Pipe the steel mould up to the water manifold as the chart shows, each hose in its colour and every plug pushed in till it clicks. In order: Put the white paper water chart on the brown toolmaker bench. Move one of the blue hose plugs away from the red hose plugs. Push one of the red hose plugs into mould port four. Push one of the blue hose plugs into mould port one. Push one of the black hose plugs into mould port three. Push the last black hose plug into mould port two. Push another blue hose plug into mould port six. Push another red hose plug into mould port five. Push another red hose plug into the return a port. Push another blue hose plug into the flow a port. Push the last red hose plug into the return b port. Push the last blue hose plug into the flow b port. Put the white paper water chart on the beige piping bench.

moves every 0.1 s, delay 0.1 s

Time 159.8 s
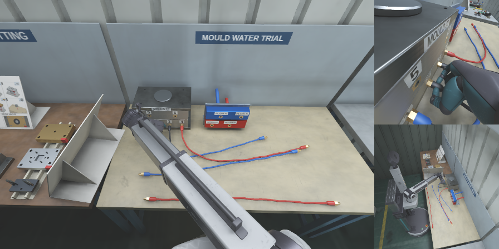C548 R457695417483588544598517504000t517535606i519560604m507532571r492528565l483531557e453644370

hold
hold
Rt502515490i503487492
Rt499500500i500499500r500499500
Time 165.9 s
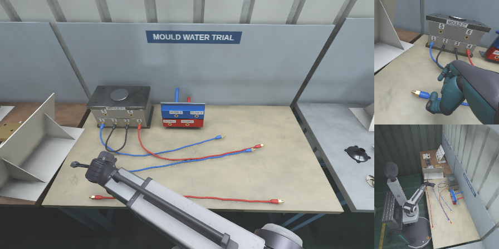C548 R394692349453588498507506600014t517524604i517571605m507536587r491531578l482532570e441643308

R494513492500494501500
R498510498
R500506500
hold
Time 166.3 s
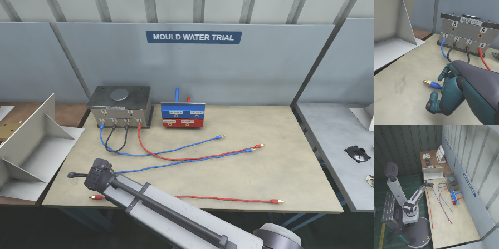C548 R391697345453588495499505600014t517524604i517571605m507536587r491531578l482532570e440647308

hold
hold
hold
R500501507
R499504512
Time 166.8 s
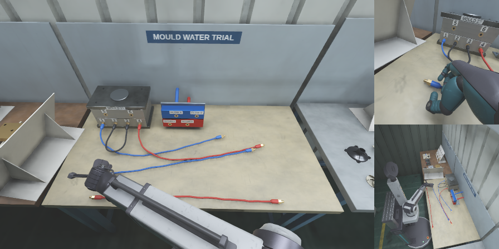C548 R391697346453588495499505600014t517524604i517571605m507536587r491531578l482532570e440647308

R499511513
R499516510
R500518506
R501516503
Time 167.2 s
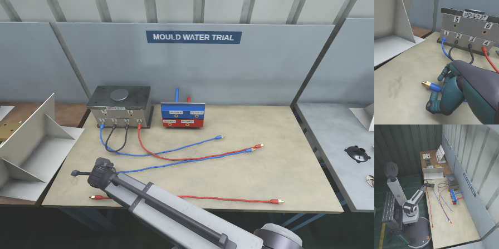C548 R390703350453588495499505600014t517524604i517571605m507536587r491531578l482532570e439652312

R501511501
R501507501
hold
R501501501
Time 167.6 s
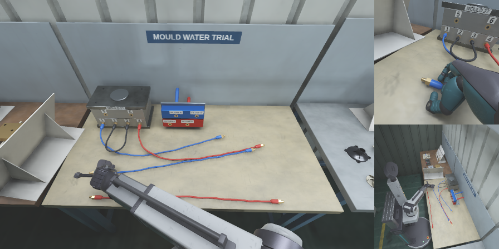C548 R390707350453588495499505600014t517524604i518571605m507536587r491531578l482532570e439655312

Rm499501500
Ri499501501
hold
hold
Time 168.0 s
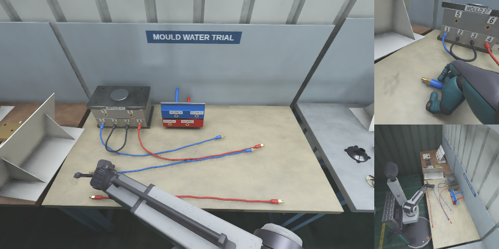C548 R390707350453588495499505600014t517524604i517571605m506536586r491531578l482532570e438655312

Rt500502500i500499501
R501500501t500503500i500498500
Rt501511497i502489496m501499497r500499497l501500498
Rt502520492i504480490m501498496r501499496l501499496
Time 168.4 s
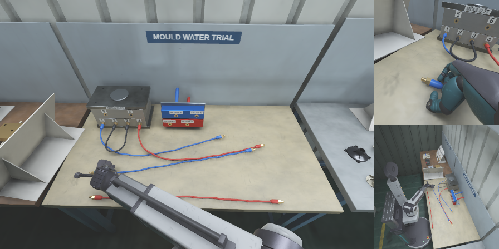C548 R390707350453588495499505600008t518528603i518567604m506536586r491531578l482532569e438655312

Rt503525487i505476484m500498496r501499496l502499496
Rt503523488i503481487m500498496r500499496l502499496
Rt503524486i502483489m500498496r500499496l501500496
Rt503524485i503482489m500499496r500499496l501499496
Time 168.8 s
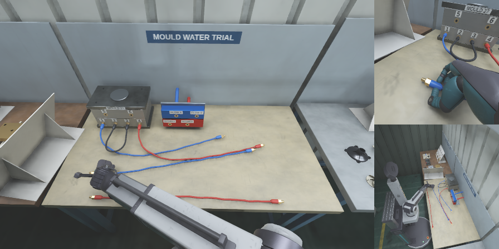C548 R390706350453588495499505600000t518534604i520560601m506533580r492530573l484531564e439655312

Rt503523484m500499496r500499496l501499496
Ri504481487m500499496r500499496l501500496
Rt503522483m500499496r500499496
Rm500499496r500499496
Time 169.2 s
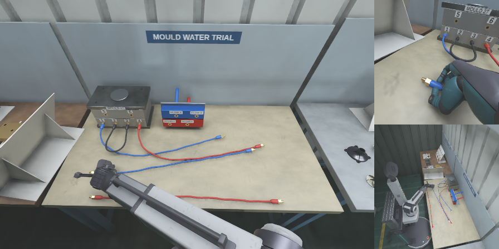C548 R390706350453588495499505600000t518535604i519560602m507532575r492528569l484531559e439655312

R500500501m500500496r500500496l500500499
R495497501
R489492502499501500500
R484482505499506500500t501518486i503484489m500500497r500500497l500500499
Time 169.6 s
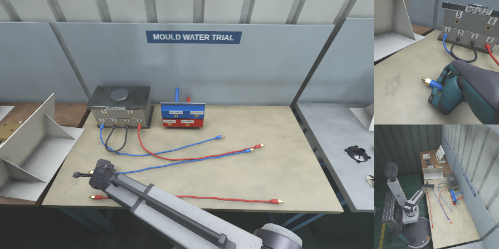C548 R388705350453588495500506600000t519535605i519560602m507532572r492528566l484531557e436654312

R484474509498512500500t500514490i502487493r500500496l500500498
R492475512498516500500t499509493i501491496m500499497
R502480515497518500500t500511492i499490494m500500499
R510485516497519501500t502513490i499487492l500500501
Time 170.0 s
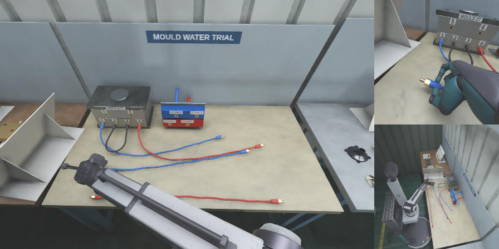C548 R384696355453588502520509598000t517535605i519561603m507532568r492528563l483531555e428646314

R513487518497519501500t503516488i503484489m500501501
R516489519497519501500t503518486i504483487r500501499l500500502
R517490520497519501500t503521484i505481486
R518491522497519501500t502522483i504480485
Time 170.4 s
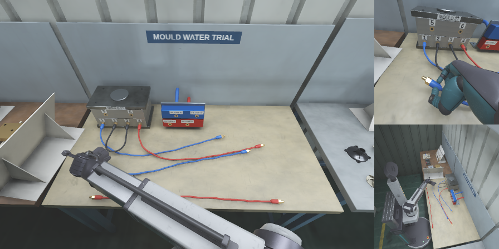C548 R390691363453587511546514588000t519535605i519560602m507532570r492529563l483531556e426641318

R518492524497518501500t502525481i505477483
R518492528497518501500t502526480
R518492531497519502500
R518493533498519502500
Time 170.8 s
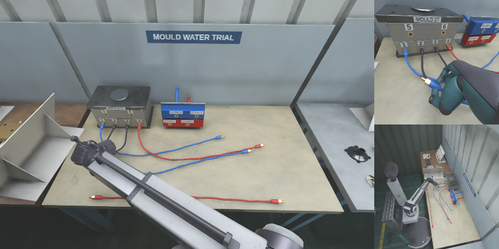C548 R398687374455587520567519572000t518535606i519559603m507533570r493529563l483531556e425637327

R518493534498519502500t504527478
R517493535498519502500
R517494534498519503500
R518495532498519503500
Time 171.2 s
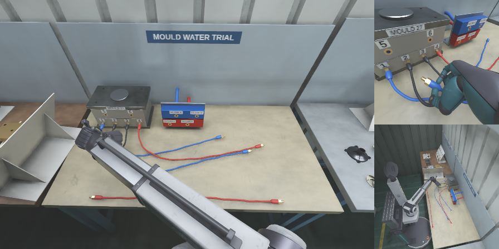C548 R405685388458586530583523550000t518534606i519559603m507533570r493529563l483531556e424634341

R518496528498518503500
R518497523498518503500
R517497519499518502500
R516497516500517502500
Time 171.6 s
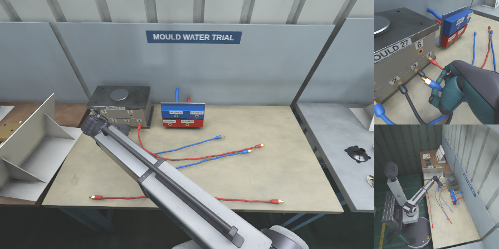C548 R412683398463585538592528526000t518534606i519559603m507533570r493529563l483531556e425632352

R514497512500515502500
R513497510499514502500
R513497509499513502500
R511497508500510501500
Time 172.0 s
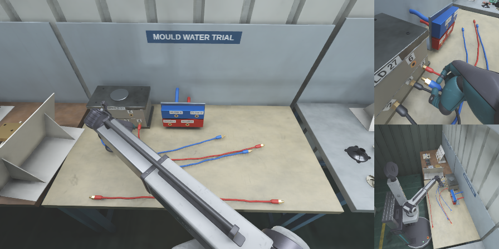C548 R418682403469584545595531507000t518534606i519559603m507533570r493529563l483531556e425631358

R509496507500508501500
R507496507500506501500
R506496506
R504497504500501500500
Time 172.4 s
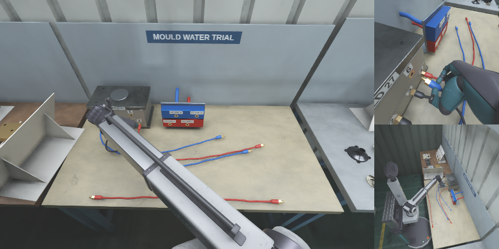C548 R421681406472584547595532499000t518534606i519559603m507533570r493529563l483531556e426630361

R502499502500501500500
hold
hold
hold
R501498500498498500500
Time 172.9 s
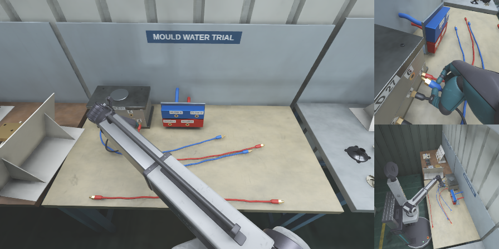C548 R421680406473584548595532498000t518534606i519559603m507533570r493529563l483531556e426630361

R502497501496496500500
R502497503494494501500
R502496504493493501500
R502496506494492500500
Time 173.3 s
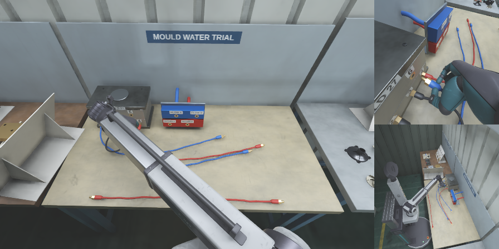C548 R421680406469586540595533502000t518534606i519559603m507533570r493529563l483531556e428627364

R502497507495493500500
R502498509496496500500
R501498509497498500500
R501499506
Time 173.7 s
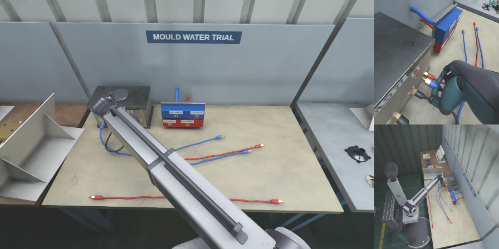C548 R422679409467589532594533507000t518534606i519559603m507533570r493529563l483531556e429625369

hold
hold
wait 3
R501500502
R501500504
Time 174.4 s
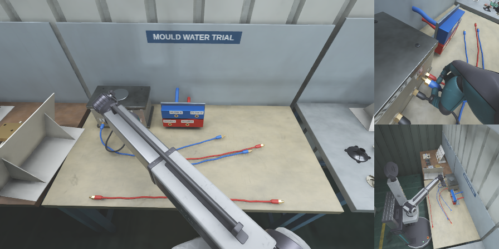C548 R422679410467589531594533508000t518534606i519559603m507533570r493529563l483531556e430625370

R501500505
R501500504
R501499504
R501499505
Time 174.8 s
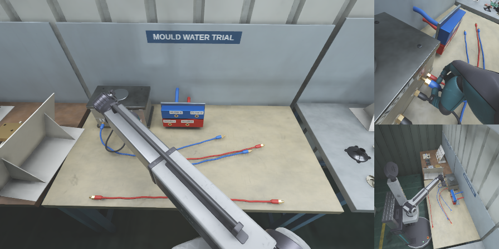C548 R422679411467589531594533508000t518534606i519559603m507533570r493529563l483531556e429625371

hold
hold
hold
R501500504
R501500506
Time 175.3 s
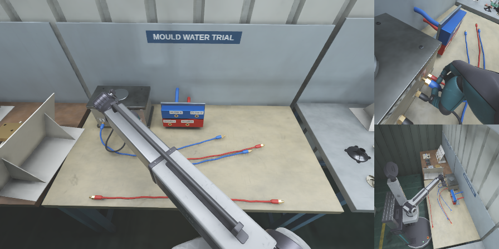C548 R422679412467589531594533508000t518534606i519559603m507533570r493529563l483531556e429625372

R502500507
R502500509
R501500509499500500500
R501499509
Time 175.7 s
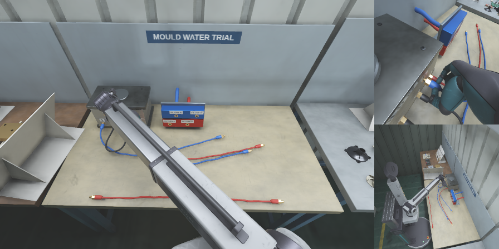C548 R422679414467589531594533507000t517535606i519559603m507533570r493529563l483531556e429625374

R501500510
R501500511
R501500512
R501500512
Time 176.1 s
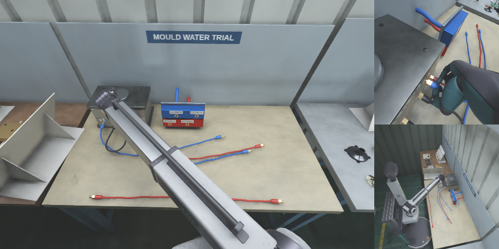C548 R422679416467589531594533507000t515535607i519559603m507533570r493529563l483531556e429625377

hold
hold
hold
hold
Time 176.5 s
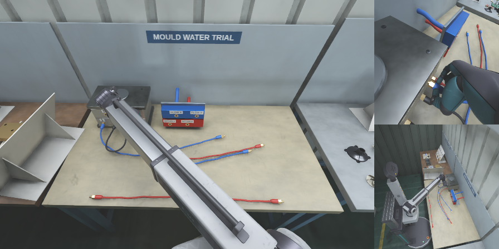C548 R422679417467589531594533507000t515535607i519559603m507533570r493529563l483531556e429625378

hold
hold
R501501505
Rt504522484i503483489
R501500502t501508495i501494497r499500500
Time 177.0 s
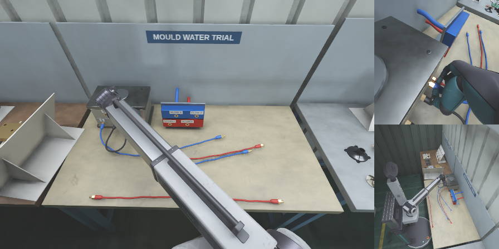C548 R422679417467589531594533507000t516534607i519559602m507533570r493529563l483531556e429625377

R501500500500500500500t500499500i500501500r500500499l500500499
R501500499r501500500l500500499
R501501499500501500500t500499500r501500500l501500500
R500503497504504500500t500499500i499502501l500500501
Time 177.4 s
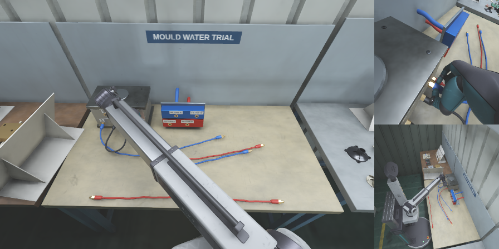C548 R422679416467589531594532507000t516533607i519560602m507533570r493529563l483531555e429625376

R499506495507508500500t500497500i499503501r499500500
R499508494509509501500t499493499i499506501m500500504r499500503l500500505
R499508495509509501500t500494499i499507502m500501505r499501506
R500505497506506500500t501497498i499504502m500502511l500501509
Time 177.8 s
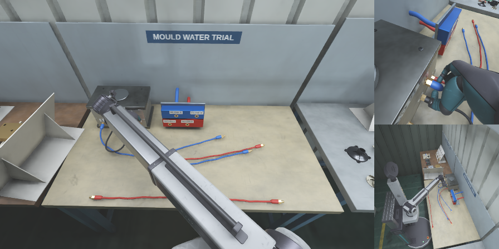C548 R422681415471584545594533499007t516527606i518566604m507533573r492529567l483530559e427630370

Rt502501498i500501501m500501506r499502509l500501505
Rt501503498i500499500m500500507l500500506
Rm500501506r499502507l500500505
Rt500503500i500497500m499503507l500501506
